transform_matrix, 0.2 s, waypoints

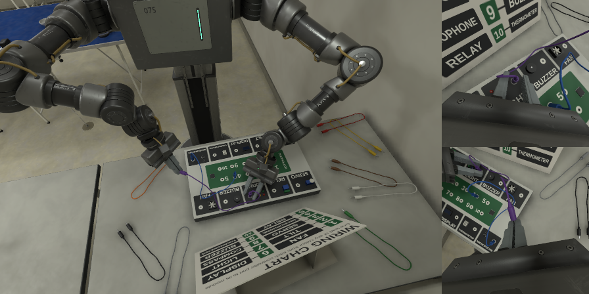R 485 -37 179, 26 33 -91, 79 -61 0, 2. L 538 203 62, 55 -41 -73, -60 -80 0, 27. Base. Camera 862 130 831, -57 -2 -82, 5 100 -6
right matrix: 0.554 0.790 0.262 0.485 0.718 -0.612 0.331 -0.037 0.422 0.005 -0.907 0.179; gripper: 0.002
left matrix: 0.586 -0.596 0.549 0.538 -0.435 -0.803 -0.407 0.203 0.684 0.000 -0.730 0.062; gripper: 0.027
base: 0.000 0.000 0.000

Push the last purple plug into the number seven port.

right matrix: 0.554 0.790 0.262 0.485 0.718 -0.613 0.331 -0.037 0.422 0.004 -0.907 0.179; gripper: 0.000
left matrix: 0.586 -0.596 0.549 0.536 -0.435 -0.803 -0.407 0.205 0.684 0.000 -0.730 0.066
